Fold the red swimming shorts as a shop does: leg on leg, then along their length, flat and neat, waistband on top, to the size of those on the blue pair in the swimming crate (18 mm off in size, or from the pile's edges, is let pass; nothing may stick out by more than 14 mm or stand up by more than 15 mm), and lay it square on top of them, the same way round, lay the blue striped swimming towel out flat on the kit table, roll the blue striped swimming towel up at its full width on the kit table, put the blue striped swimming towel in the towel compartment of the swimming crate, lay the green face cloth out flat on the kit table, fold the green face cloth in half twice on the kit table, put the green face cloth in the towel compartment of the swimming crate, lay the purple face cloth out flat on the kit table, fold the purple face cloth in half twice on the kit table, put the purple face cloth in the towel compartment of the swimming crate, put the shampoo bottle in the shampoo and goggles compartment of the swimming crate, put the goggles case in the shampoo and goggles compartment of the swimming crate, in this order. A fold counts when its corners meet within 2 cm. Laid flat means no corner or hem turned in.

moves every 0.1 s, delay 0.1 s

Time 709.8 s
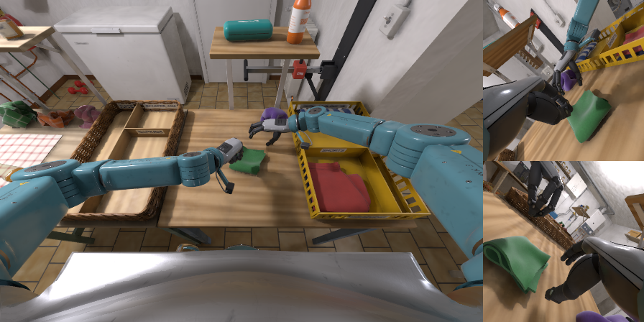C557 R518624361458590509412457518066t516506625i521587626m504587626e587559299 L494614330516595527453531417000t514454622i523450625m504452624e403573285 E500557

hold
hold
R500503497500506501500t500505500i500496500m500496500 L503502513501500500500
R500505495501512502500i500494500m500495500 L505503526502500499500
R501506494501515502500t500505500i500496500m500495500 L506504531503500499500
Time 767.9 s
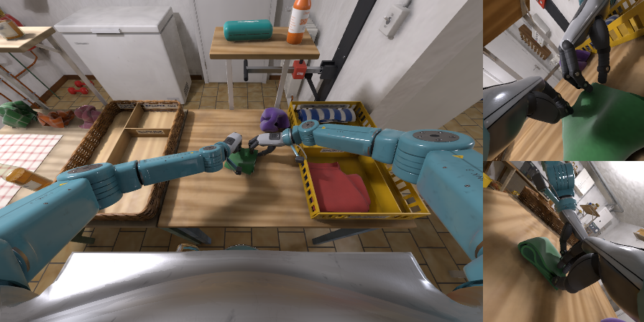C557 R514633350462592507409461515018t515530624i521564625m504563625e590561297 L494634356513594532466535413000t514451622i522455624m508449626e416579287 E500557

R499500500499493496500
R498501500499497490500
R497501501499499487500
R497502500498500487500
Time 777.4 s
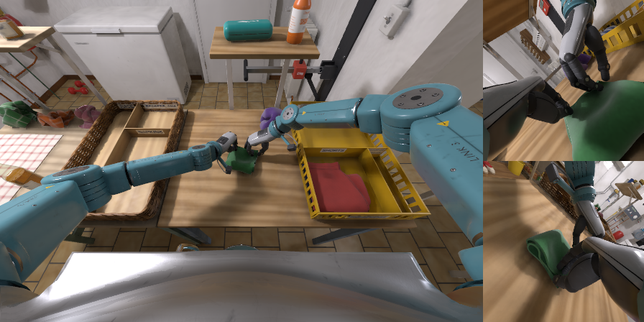C557 R513634350497600500400497508012t515533624i521561625m504560625e576546307 L490634357522592531463538415000t513451622i521456624m507449627e410578285 E500557

L497501501
hold
L498501501
hold
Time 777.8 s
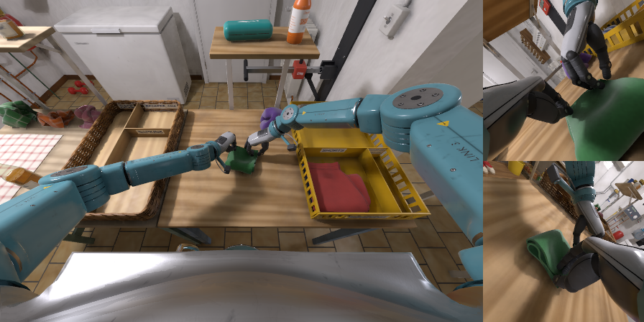C557 R513634350497600500400497508012t515533624i521561625m504560625e576546307 L489634357522592531463538415000t513451622i521456624m507449627e410578285 E500557

hold
hold
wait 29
L500494500
L499487500
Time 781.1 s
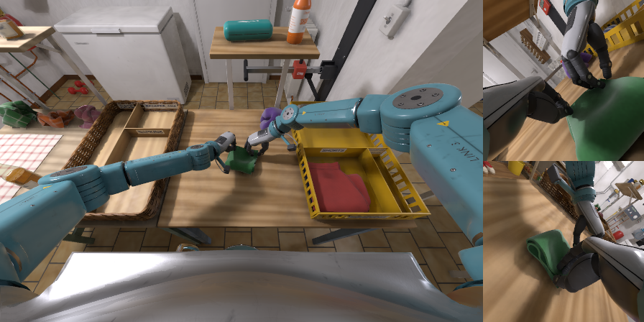C557 R513634350497600500400497508012t515533624i521561625m504560625e576546307 L489633357522592531463538415000t513451622i521456624m507449627e409577285 E500557

L499483499
L499484497500501500500
R501498500 L497484493500504501500
R501495500 L493484489501506501500e483484501
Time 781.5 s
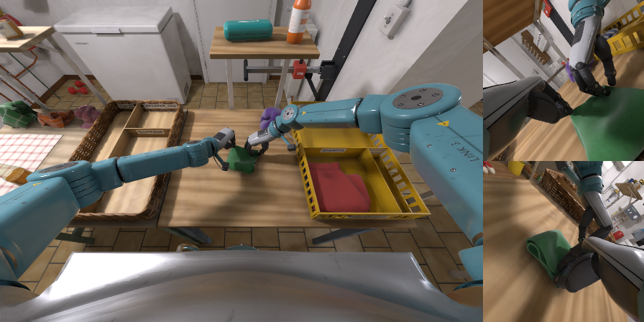C557 R513634350497600500400497508012t515533624i521561625m504560625e576546307 L489627356522592531462538416000t513451622i521456624m507449627e407575286 E500557

R502492499 L489483483501508501500e477483497
R503490499500501501500t500500501 L486483477501509502500t502499500i499499500m497504497e473483493
R505490501501503505500t500498501i500502501m500502500 L485484474501509502500e473484490
R507491504502506510500t500497501i500503501m500503500 L485486476501508502500t503500500e475484489
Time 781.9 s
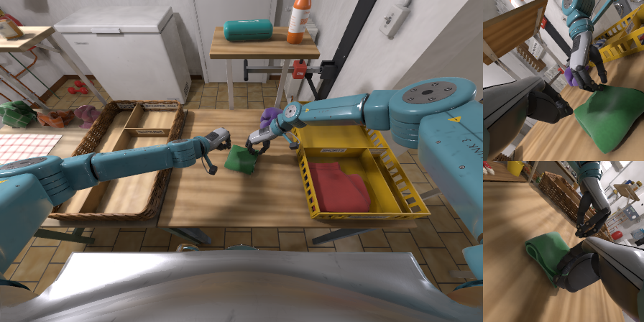C557 R514630350496600500401496509013t515533624i521561625m504560625e579543306 L484620348523592530451538421000t513451622i521454624m505449626e398568285 E500557

R510492506502508513500t500491500i500509500m500510500 L488490481501508502500t505489495i499508496m501508496e480485492
R512493507502508513500t500498500i500502500m500502500 L491494487501508502500t505488494i499509495
R511494507502508513500t500494500i500505500m500505500 L495498493t505486493i499510495m501509495
R508496505502507512500t500491500i500508500m500508500 Lt505485493i498510495
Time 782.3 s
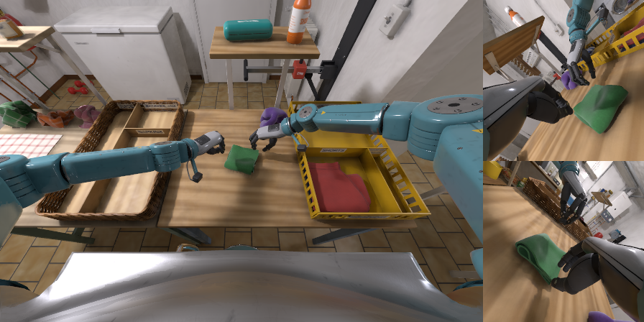C557 R518626352479598505404478520024t515527625i521567626m504566625e589547302 L479616341524593529442538428000t513450621i521455623m504448626e389562281 E500557

R505499502502504507500 Lt506483492i499511495m501510495
R502500501 Lt507485493i500510495m502510495
Rt500498500 Lt505488494i499508496m502509495
hold
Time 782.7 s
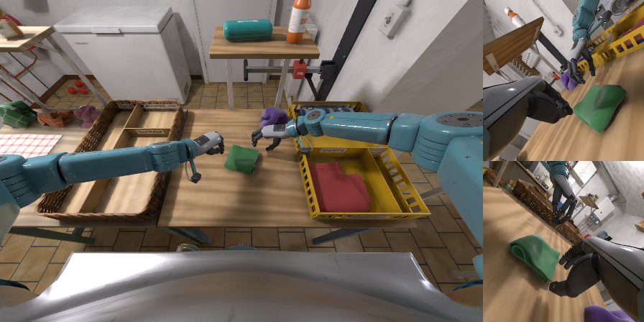C557 R519626354470595508408469524041t515519625i521575625m504575625e594552298 L479616340524593529442538428000t512450621i521456623m504448626e388562281 E500557

Lt505487493
Lt504485492i496507496m501510495
R500501500500500501500t500502500i500498500m500498500 Lt504485492
R500506503501499504500t501506500i500497500 Lt503485492m500510495
R501511505501498507500t500503500i500498500m500498500
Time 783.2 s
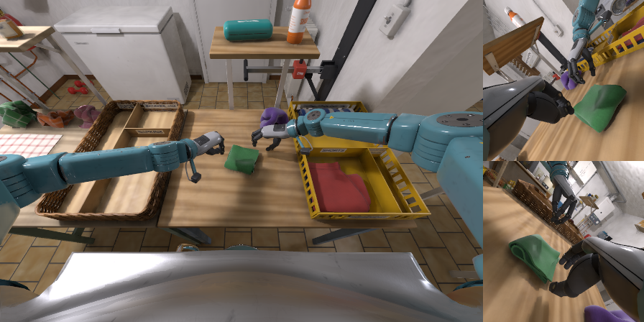C557 R519626354470595508408469524041t515519625i521575625m504575625e594552298 L479616340524593529442538428000t515449621i524457623m505448626e388562281 E500557

R500512505502498509500t500503500i500498500 Li496508496
R499512504502498509500t500506498i500495499m500497499
R499511503503498509500t500501500i500499500m500499500 Li497509495
R498510502502498509500t500504500i500498500m500498500 Li499511495
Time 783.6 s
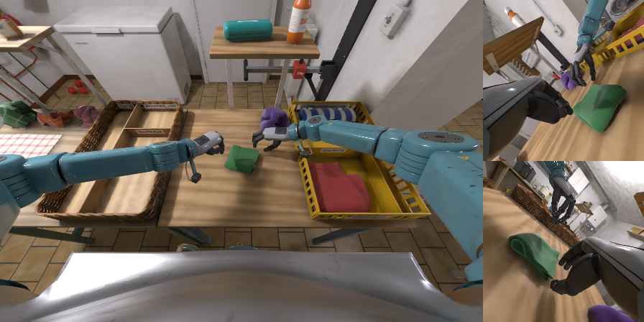C557 R519630356459591509412458520033t515524624i521571625m504572625e591562296 L479616340524593529442538428000t513449620i520456623m503448626e388562281 E500557

R497509501501499506500t500499501 Li499510495
R495507501t500502500i500498500
R495504501t500498500i500499500m500498500
R497501501m500499500
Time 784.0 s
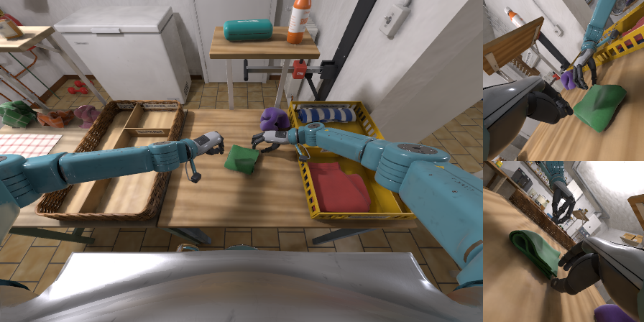C557 R517634356451587510415450518029t515526624i521569625m504570625e585568295 L479616340524593529442538428000t513449621i522457623m503449626e388562281 E500557

R497500501
R497500501
R496500501
R497500500
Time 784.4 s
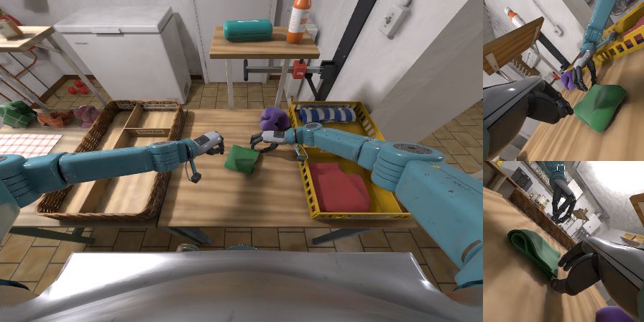C557 R516634357451587510415450518029t515525624i521569625m504569625e584569295 L479616340524593529442538428000t513449620i522457623m503449626e388562281 E500557

R497499500
R498498500
R498496500
R498495500
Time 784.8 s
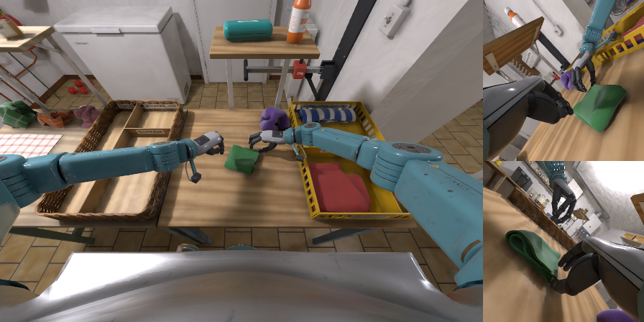C557 R514634357451587510415450518030t515524624i521569625m504569625e584568295 L479616340524593529442538428000t513449620i522457623m503449626e388562281 E500557

R498494500
R498494500
R498494500
R498495499
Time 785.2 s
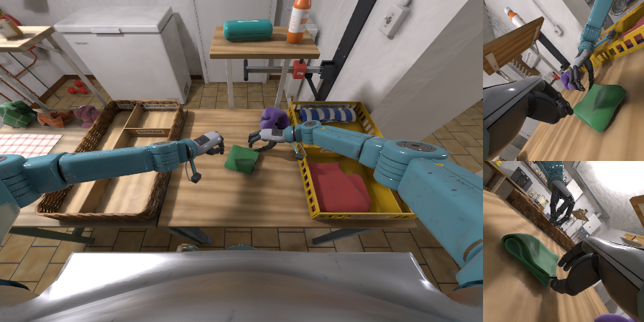C557 R514631357451587510415450518030t515524624i521569625m504569625e585567296 L479616340524593529442538428000t513449620i522457623m503449626e388562281 E500557

R497497499
R496498499
R494498498
R495498497
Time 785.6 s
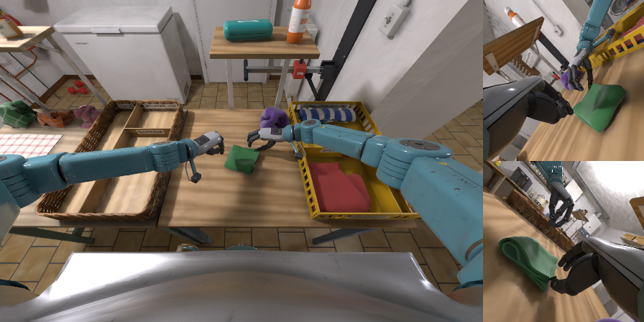C557 R512630356451587510415450518030t515524624i521569625m504569625e586566296 L479616340524593529442538428000t513449620i522457623m503449626e388562281 E500557

R496499498
R497500498
hold
hold
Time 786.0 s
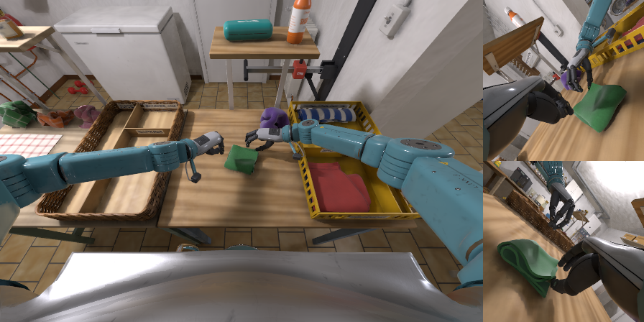C557 R510629355451587510415450518030t515524624i521569625m504569625e586566296 L479616340524593529442538428000t513449620i522457623m503449626e388562281 E500557

hold
R498501496 L493499500t504488494i498507496m501508495
R496501492 L485498500500499501500t503497499i498501499m501504497
R496502490 L481497500499498501500t502513503i499489502m501494499
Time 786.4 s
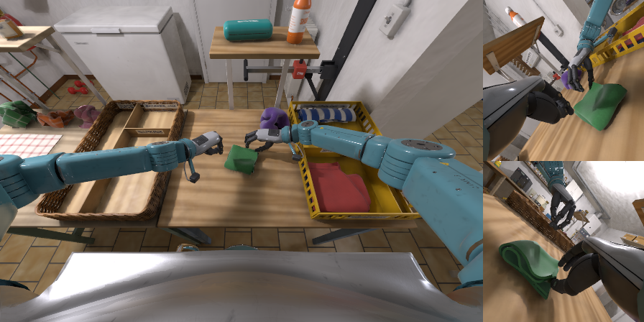C557 R510630353451587510415450518030t515524624i521569625m504569625e587566295 L476616340523593529442537428000t514449620i523457623m503449625e387560279 E500557

R497502491 L481497500499497500500t501512504i499488503m501497500
R498502494 L481498500t502518504i500486502m500493500
R499502496t500503500i500498500m500498500 L481498500499498501500t502515505i501489503m500497501
R500502497i500499500m500499500 L481498500499498501500t502520505i500485503m500491501
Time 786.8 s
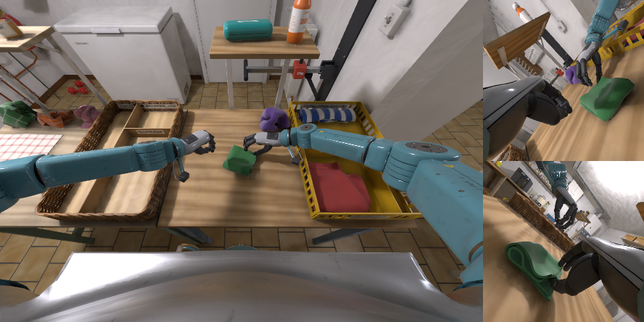C557 R509630351451587510415450518030t515524624i521568625m504569625e589567294 L469615340522593529444537426000t512450620i521453622m504444625e383558276 E500557

R501502498t500507499i500496500m500498500 L482498500499497501500t504514504i500490503m500498500
R502502499t500503500i500496500m500496500 L482498500t501510501i499492501m500494500
R503502499t500502500i500499500m500499500 L483497500499498501500t501511500i500489500m500490500
R503501500t501505499i500497499m500498499 L489498500t500514500i500486500m500486500
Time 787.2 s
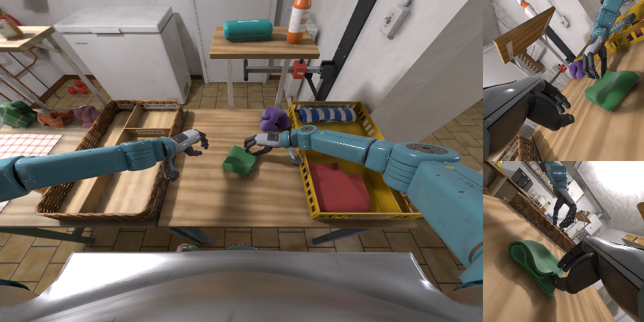C557 R509631350451587510415450518021t515530624i521564625m504566625e589567294 L461614340520594529446535423016t515469625i521438626m504437625e379555273 E500557

R503501500t500503500i500496500m500496500 L496500500500499500500
R503501500
R503501499t500501501i500497501m500496501 Li500498500
Rt500503500i500496500m500496500
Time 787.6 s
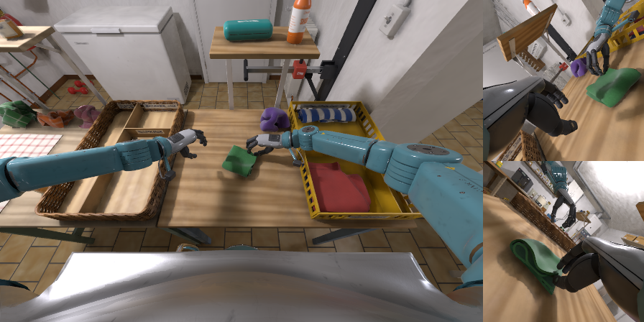C557 R511632350451587510415450518014t515532624i521561625m504562625e590567293 L459614340520594528447535423040t515481624i521426625m504425625e378554271 E500557

R502500500i500496500m500495500
Rt500504500i500494500m500495500
Ri500495500m500495500
R500500500t500503500i500494500m500495500
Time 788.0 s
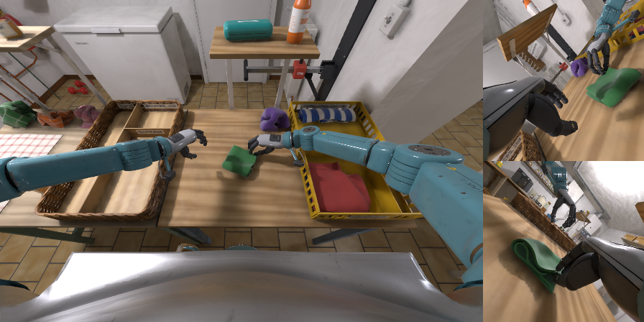C557 R511632350451587510415450518005t515536624i521556626m504557625e590567293 L459614340520594528447535423041t515481624i521425625m504425625e378554271 E500557

Rt500504500i500494499m500495500
Rt500505500i500493499m500495500
Rt500506500i500494498m500495500
Rt500507500m500495500
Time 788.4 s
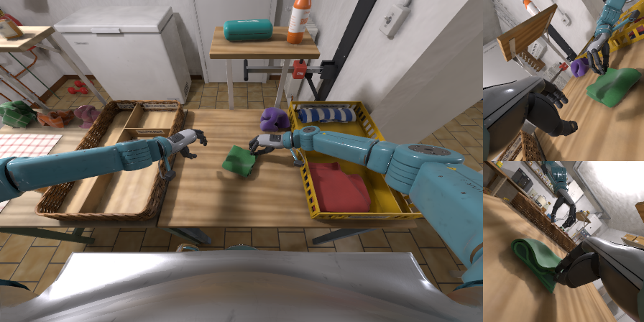C557 R511632350451587510415450518000t515537625i521552626m504550626e590567293 L459614340520594528447535423041t515481624i521425625m504425625e378554271 E500557

Rt500507498m500498499
Rt501512496i499492497m500498498
Rt502517494i499489496m500496498
hold
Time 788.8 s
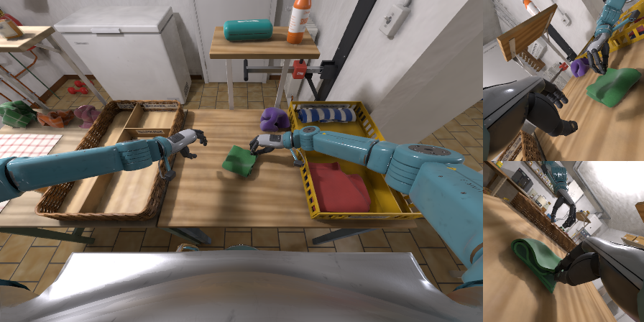C557 R511632350451587510415450518000t514541625i521549625m504548625e590567293 L459614340520594528447535423041t515481624i521425625m504425625e378554271 E500557

hold
hold
R499494497502500499500
R498489493504499497500
R498487492504499496500 L500499500
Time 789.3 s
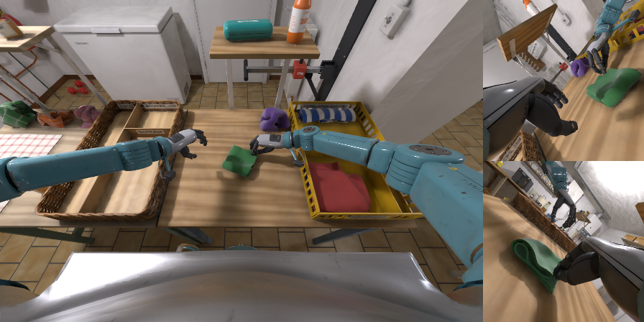C557 R511631349451587511415450517000t514542624i522548625m504547625e591567293 L459614340520594528447535423041t515481624i521425625m504425625e378554271 E500557

R498489493504499497500i498491497m501496498
R498490495504499497500
R498492496504499497500
R498495497504499497500
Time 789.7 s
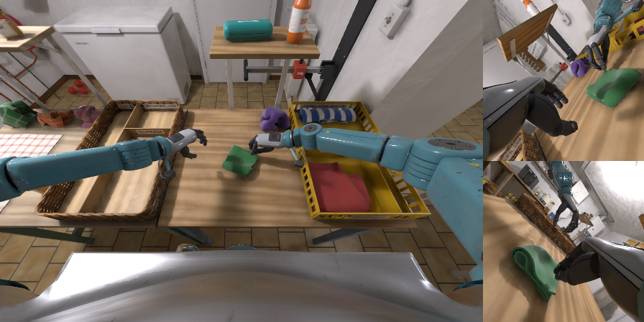C557 R510626347456588516412454513000t514542625i522547625m504547625e596562293 L459613340520594528447535423041t515481624i521425625m504425625e378554271 E500557

R499497498504499497500
R500498499503499498500t502501500i499503501m500503500
hold
hold
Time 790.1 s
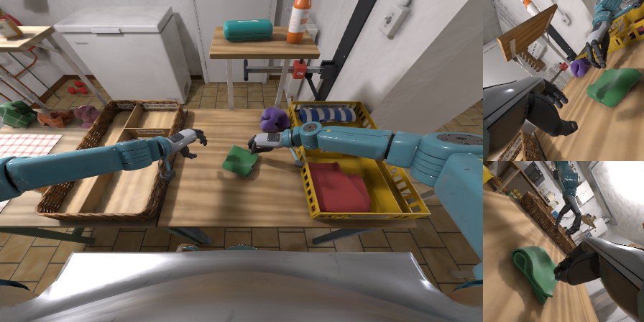C557 R510624346459589520410457509000t514541625i522548625m504548625e597559293 L459613340520594528447535423041t515481624i521425625m504425625e378554271 E500557

Rt502506498i499498499m500499499
Rt502507498i499497499
Rt502508497i500497498
Ri500497498
Rt502509497i500495498m500498499
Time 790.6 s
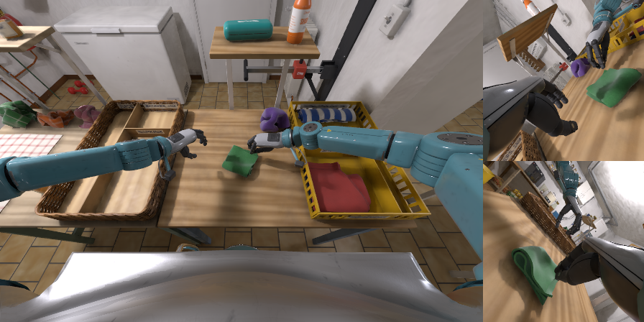C557 R510624346459589520410457509000t514542624i521550625m504550625e597559293 L459613340520594528447535423041t515481624i521425625m504425625e378554271 E500557

Rt502512496i499492497m500497498
hold
Rt502510497i499493498
Rm501497499
Rt502508497i499494497m501498499
Rt502506498i499496498
